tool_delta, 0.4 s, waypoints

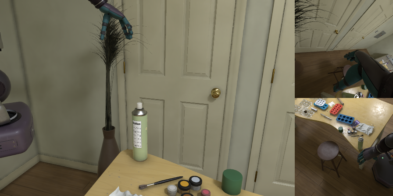R -137 55 1014, 0 100 0, 89 0 45, 96, tips 15 -12 123, 21 105 124, 4 106 125, -13 106 122, -28 104 102. Camera 465, 0 31 95, 100 1 0

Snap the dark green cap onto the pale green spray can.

R459508515500500511491t500509502i500493501m500495500r500492500l500495503
